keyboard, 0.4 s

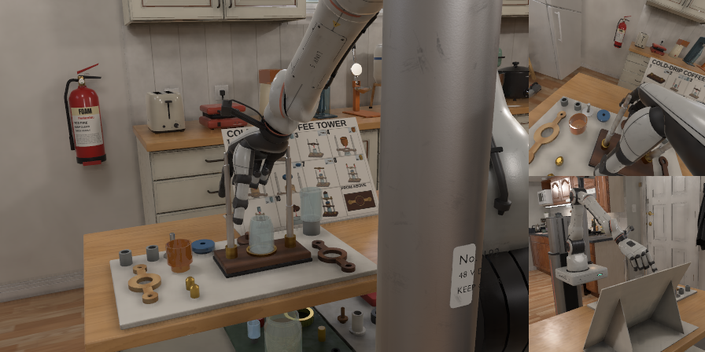R -84 308 983, -32 95 -4, -26 -5 96, 100, tips 21 -16 175, 21 149 176, 9 62 105, -14 57 94, -30 55 85. Camera 466, -1 25 97, 100 4 0

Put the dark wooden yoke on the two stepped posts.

> d8 r28 s7 e2 l1 x28 thumb 0 19 2 index 0 -22 2
